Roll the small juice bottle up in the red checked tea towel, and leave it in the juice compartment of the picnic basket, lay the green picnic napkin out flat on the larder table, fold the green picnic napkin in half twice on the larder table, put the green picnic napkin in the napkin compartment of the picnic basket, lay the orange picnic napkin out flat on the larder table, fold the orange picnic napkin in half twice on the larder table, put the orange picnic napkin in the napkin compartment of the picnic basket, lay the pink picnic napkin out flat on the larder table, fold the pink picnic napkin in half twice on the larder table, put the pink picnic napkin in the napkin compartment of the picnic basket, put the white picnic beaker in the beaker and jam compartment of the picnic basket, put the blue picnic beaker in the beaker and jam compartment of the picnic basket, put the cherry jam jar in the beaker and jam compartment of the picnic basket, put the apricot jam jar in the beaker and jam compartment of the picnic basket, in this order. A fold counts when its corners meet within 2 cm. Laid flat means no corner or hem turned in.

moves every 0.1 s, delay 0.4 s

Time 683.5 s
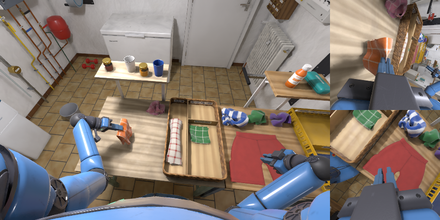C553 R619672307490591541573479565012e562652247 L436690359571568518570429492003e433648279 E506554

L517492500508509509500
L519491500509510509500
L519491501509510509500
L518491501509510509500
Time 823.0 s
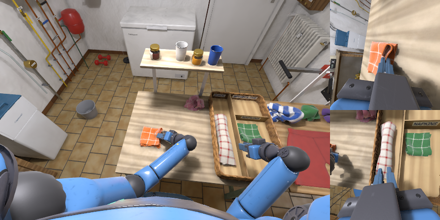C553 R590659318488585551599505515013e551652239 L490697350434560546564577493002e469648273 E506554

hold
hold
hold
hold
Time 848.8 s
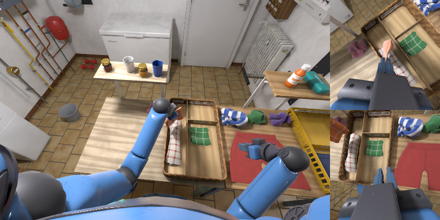C553 R590660318488585551599505515013e551652239 L515668371526586543561520423003e462647281 E506554

L531503514510511508500
L532502515510511508500
L532501515510512508500
L531502515510511507500
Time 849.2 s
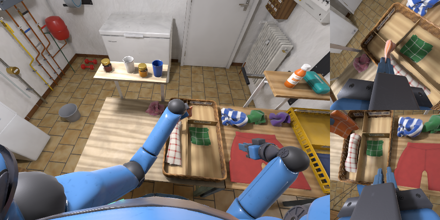C553 R590660318488585551599505515013e551652239 L529671377524582551543538418003e469645285 E506554

L529505515510510506500
L526506514509510505500
L522506514508509504500
L520506515509509503500
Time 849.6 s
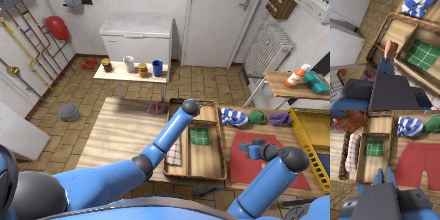C553 R590660318488585551599505515013e551652239 L545672384524576560520557420003e480639290 E506554

L519506515509509502500
L517508513508507502500
L514511510506506502500
L509512506504504501500
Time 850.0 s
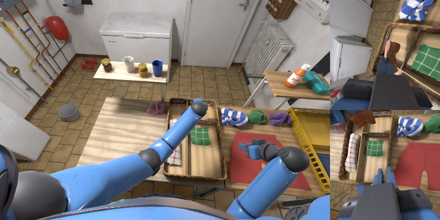C553 R590660318488585551599505515013e551652239 L557675391528570566504568427003e486634295 E506554

L504513503502502500500
L501515501
L499516501
L499516501
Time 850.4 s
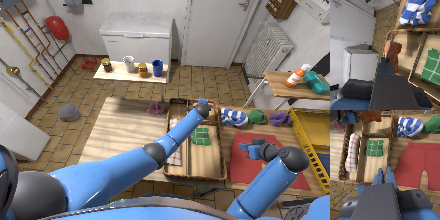C553 R590660318488585551599505515013e551652239 L564678395532564570495575434003e489630298 E506554

L499515500
L499511500
L499508500
L499505499
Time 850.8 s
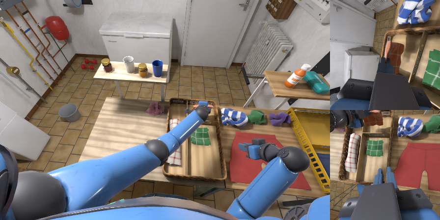C553 R590660318488585551599505515013e551652239 L565686396534562571493576436003e492626300 E506554

hold
L500500500
hold
hold
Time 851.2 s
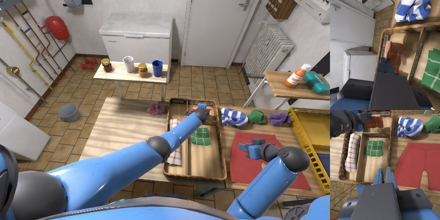C553 R590660318488585551599505515013e551652239 L565690396534562571494576436003e493625302 E506554

hold
hold
hold
L500500499
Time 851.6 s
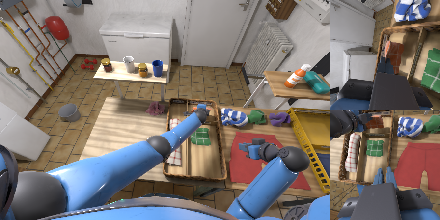C553 R590660318488585551599505515013e551652239 L565691396534562571494576436003e493624302 E506554

L500500497
L499501494
L499502491
L498502489
L499502488
L499503487
L499503488
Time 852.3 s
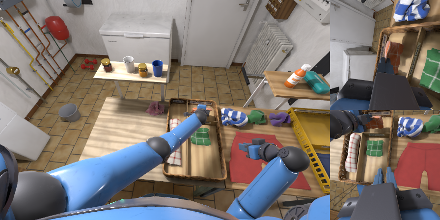C553 R590660318488585551599505515013e551652239 L565691395534562570494576436003e492626301 E506554

L499502489501500500500
L498503488
L498503487
L499504487
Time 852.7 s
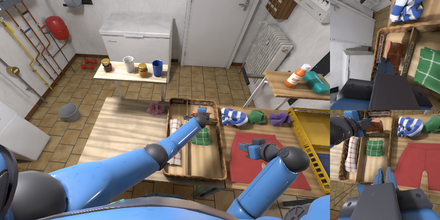C553 R590660318488585551599505515013e551652239 L564693389534562570493576436003e489632295 E506554

L499505488
L499505489
L499505488
L499506488
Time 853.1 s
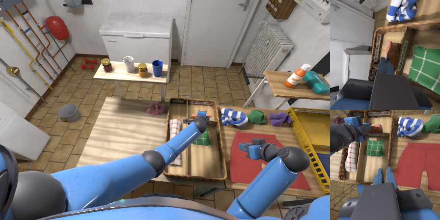C553 R590660318488585551599505515013e551652239 L563694385534562571494577436003e487635291 E506554

L499505489
L499504489
L499504488501500500500
L499504488
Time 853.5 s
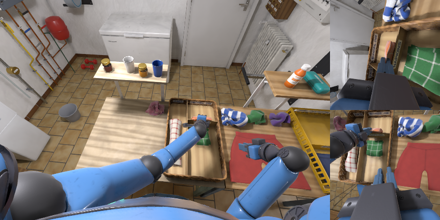C553 R590660318488585551599505515013e551652239 L563696379533562571494577436003e485638287 E506554

L499504488502500500500
L499504488
L498505488
L499504488501501500500
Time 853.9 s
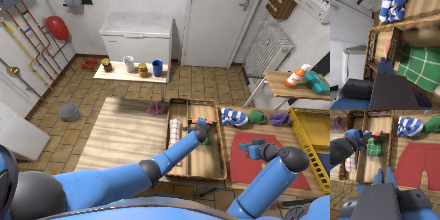C553 R590660318488585551599505515013e551652239 L562698374534562571494577437003e483640284 E506554

L499505488502501500500
L499505488
L499504488501500500500
L499504488502500500500
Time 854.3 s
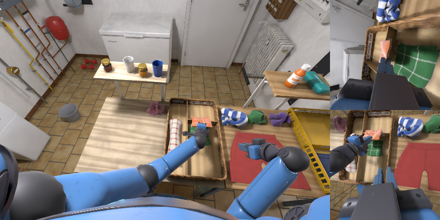C553 R590660318488585551599505515013e551652239 L562701368534560572494578438003e480643279 E506554

L499504489
L499504489501500500500
L499505489501500500500
L499506489
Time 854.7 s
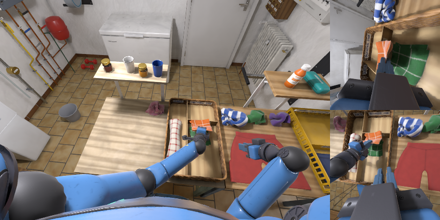C553 R590660318488585551599505515013e551652239 L561703363534559574493580440003e478644276 E506554

L499507489
L499507489
L500507490
L500505493
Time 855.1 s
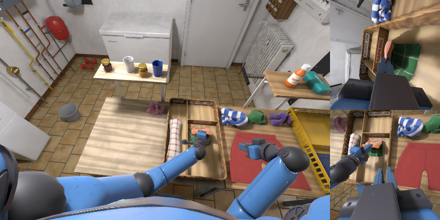C553 R590660318488585551599505515013e551652239 L561705358534557575494581441003e477645274 E506554

L499503495
L499502497
hold
hold
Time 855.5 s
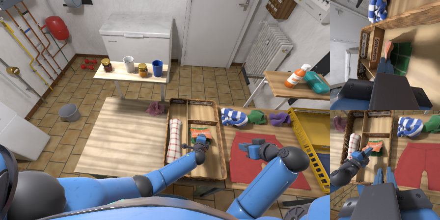C553 R590660318488585551599505515013e551652239 L561708354534557575494581441003e476646272 E506554

hold
hold
hold
L500500500
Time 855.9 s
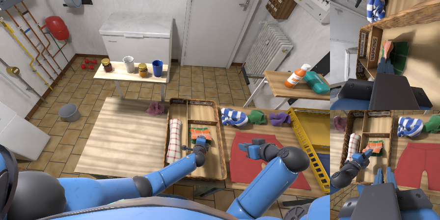C553 R590660318488585551599505515013e551652239 L560709352534557575494581441003e476646271 E506554

hold
L500501498
L499503495499500500500
L499506493498500500500
L499506493497500500500
L499507492497500501500
L499507492497500501500
L499508492497500500500
